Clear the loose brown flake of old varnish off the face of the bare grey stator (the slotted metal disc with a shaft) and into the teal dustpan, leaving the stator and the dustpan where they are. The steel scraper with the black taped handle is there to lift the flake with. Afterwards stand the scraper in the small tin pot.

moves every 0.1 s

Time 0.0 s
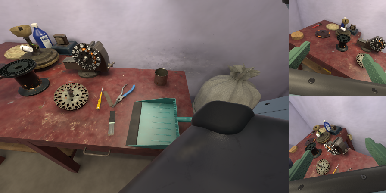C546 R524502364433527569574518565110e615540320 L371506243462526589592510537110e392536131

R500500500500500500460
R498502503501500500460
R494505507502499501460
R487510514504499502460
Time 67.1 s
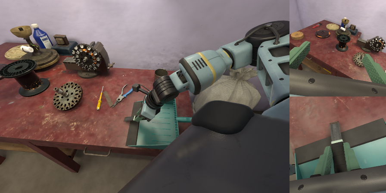C547 R489621332453588508518500598025e584539339 L371505241461526588592510538110e392535130

R501500499
hold
hold
R503500500500500499500
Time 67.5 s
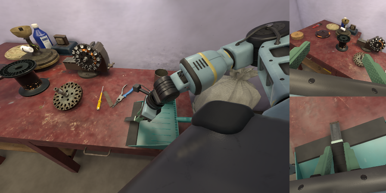C547 R489621332454588508518500598025e584539339 L371505241461526588592510538110e392535130

R507499499
R512499498500500498500
R515499498500499497500
R516499497
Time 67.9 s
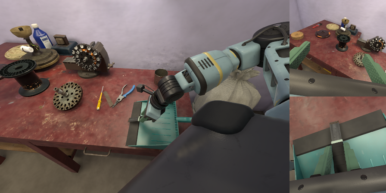C547 R495620331456590508517499599025e588539337 L371505241461526588592510538110e392535130

R516498497500500498500e517506492
R513498498500500498500e514507493
R509499499e511507494
R505499500500500499500
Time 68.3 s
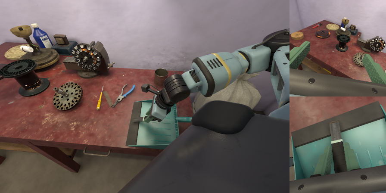C546 R501621331458590508518499598025e596542335 L371506243462526589592510537110e392536131

hold
hold
hold
hold
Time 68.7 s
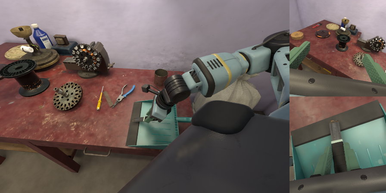C547 R500620330458591508517499599025e595542334 L371505241461526588592510538110e392535130

R499498500499500498500
R498496500499499496500
R496495500499499493500
R493494500498500492500
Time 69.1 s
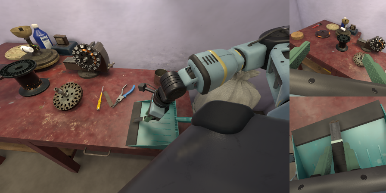C547 R499618330465594506516499599025e591540336 L371505241461526588592510538110e392535130

R491495500498500492500
R492497500498500493500
R495500500499500495500
R499502500
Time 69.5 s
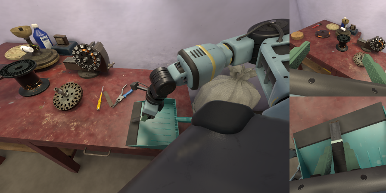C547 R496617330474596505516500599025e583537339 L371505241461526588592510538110e392535130

R500503500
R501502500
R502501499
R504500499
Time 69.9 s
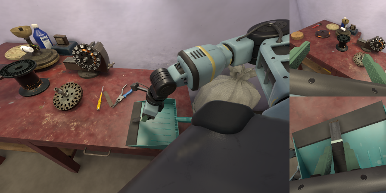C547 R497618330473596505516500599025e583538339 L371505241461526588592510538110e392535130

R508499498
R510499498
R511499498
R511499498500500500500
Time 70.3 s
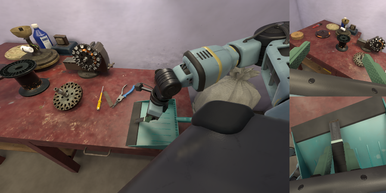C547 R501618329473596505516500599025e587538338 L371505241461526588592510538110e392535130

R512499498
R511499498
R509500499
R506500499
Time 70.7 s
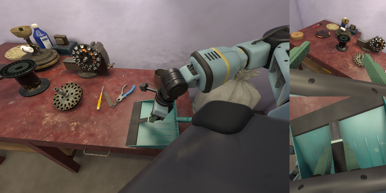C547 R505617329473596505517500599025e592539335 L371505241461526588592510538110e392535130

hold
R501500500
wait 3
R501500500
R502501500
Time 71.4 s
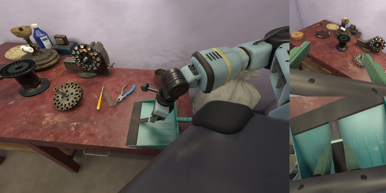C547 R506617329473596505517500599025e594539335 L371505241461526588592510538110e392535130

R502502499
R503503499
R503503500
R503502500
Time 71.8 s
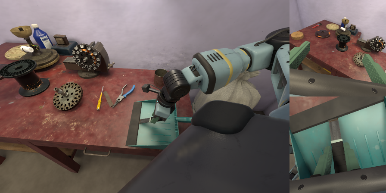C547 R507618329473596505516500599025e595540334 L371505241461526588592510538110e392535130

R503501499
R504501499
R505501499
R507501499
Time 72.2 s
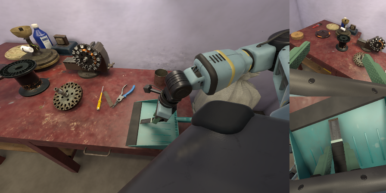C547 R509619328473596505516500599025e596540333 L371505241461526588592510538110e392535130

R508500499
R510500499
R510500498
R508500498
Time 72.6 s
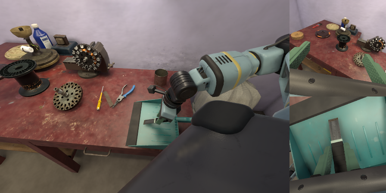C547 R513619328473596505516500599025e601541330 L371505241461526588592510538110e392535130

R505500499
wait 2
R500500500
hold
R500499500500500500490
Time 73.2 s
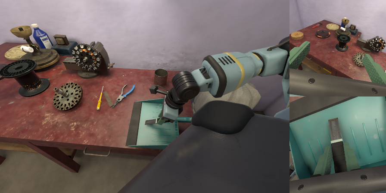C547 R514619327473596505516500599025e602542329 L371505241461526588592510538110e392535130

R500494501500500499490
R501487503500501498490
R501477506499503497500
R501466508499504495500
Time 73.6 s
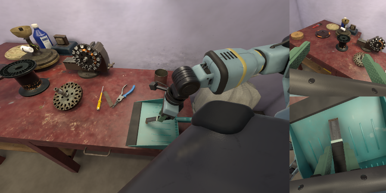C547 R514613329476597505519500598025e603540329 L371505241461526588592510538110e392535130

R501456511498505493500e494484503 Le500501500
R501450515498508492500e490481505
R503452525497513491500e486480506
R505459534496519490500
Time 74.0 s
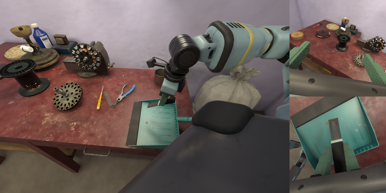C546 R516594337487599504532500595025e601534331 L371506243462526589592510537110e392536131

R507472545494526490500
R508485552494531490500
R508492555494532491500
R507494555494531493500
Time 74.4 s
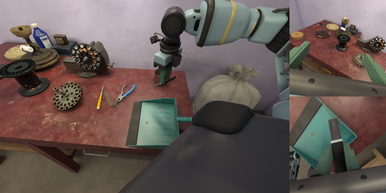C546 R520585358502600497569501573025e593529335 L371506243462526589592510537110e392536131

R507495555493530494500e473490510
R507496554493529495500
R506500551494527495500
R506506544494524496500
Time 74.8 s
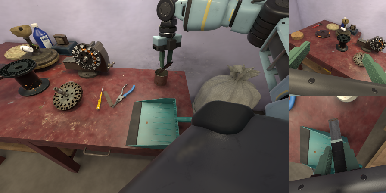C546 R522584380506599485593501537025e580526339 L371506243462526589592510537110e392536131

R506513531496517497500
R506517517498511498500
R505515508499506499500
R503510504499504500500
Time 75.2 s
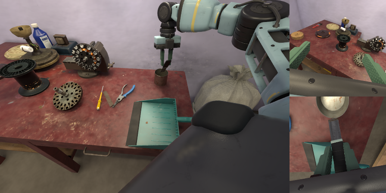C546 R525589389505598479598499519025e572530342 L371506243462526589592510537110e392536131

R501505502500502500500
R500502501
hold
hold
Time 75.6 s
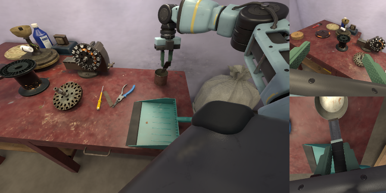C546 R525591390504598479599499517025e572530342 L371506243462526589592510537110e392536131

R500503502
R500507504
R499512507
R498517509
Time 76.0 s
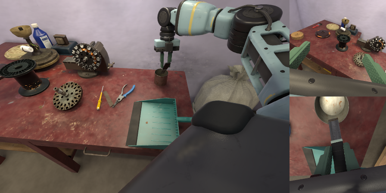C546 R525595392504598478599499517025e570532343 L371506243462526589592510537110e392536131

R498519510e485505504
R498518510e485506503
R498513508
R500509505
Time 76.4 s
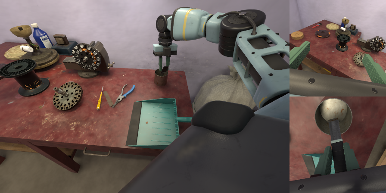C546 R524601396505598478598499517025e564535344 L371506243462526589592510537110e392536131

R500503503
hold
hold
R499502502
R499505505
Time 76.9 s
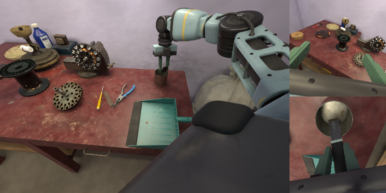C546 R524602396505598479598499517025e563536344 L371506243462526589592510537110e392536131

R499510508
R499513512
R499515514
R499515514
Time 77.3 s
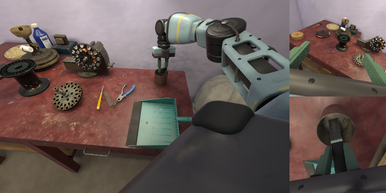C546 R523607401504597478598499517025e555541345 L371506243462526589592510537110e392536131

R499511511
R500507507
R500503503
hold
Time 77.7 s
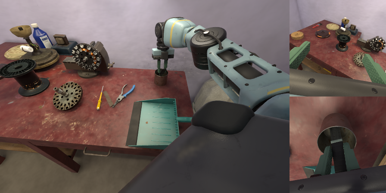C546 R523611404505598478598499517025e547546344 L371506243462526589592510537110e392536131

hold
hold
R500501500
R500502500
R500503500
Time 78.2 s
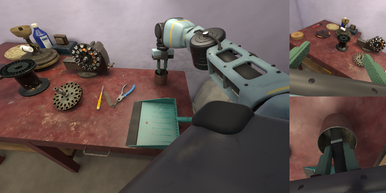C546 R523611404505598478598499518025e547546344 L371506243462526589592510537110e392536131

R500503500
R500503500
R500503500
R500503500
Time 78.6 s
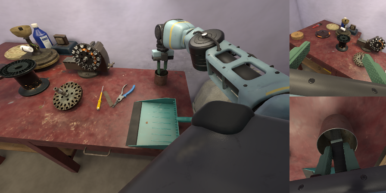C546 R523613404505598479598499517025e546547344 L371506242462526589592510537110e392536131

R500500500
hold
hold
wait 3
R500500500500500500515
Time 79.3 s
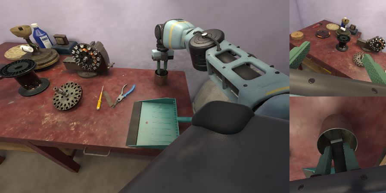C546 R523613404505598478598499518025e546547344 L371506243462526589592510537110e392536131

hold
hold
hold
hold
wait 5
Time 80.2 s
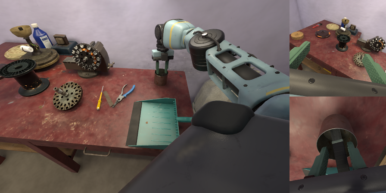C546 R523613404505598478598499518040e546547344 L371506243462526589592510537110e392536131

R500494500
R500486500
R500473500
R499465499
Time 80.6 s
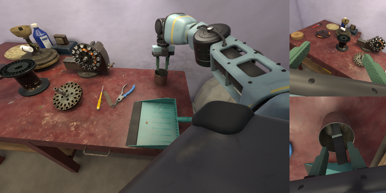C546 R523604404505598479598499517040e548544344 L371506243462526589592510537110e392536131

R493463495502498501500
R487466491504495501500
R484469488506493502500e527472498
R476477484509491504500
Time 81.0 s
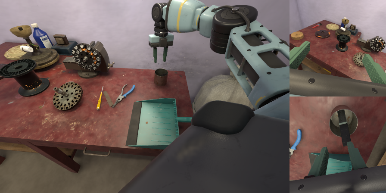C546 R517590400504599487597500525040e557533344 L371506243462526589592510537110e392536131

R469484479511489505500
R463488476513487505500
R456491474515485506500e513488496
R450494472515484506500e503489497
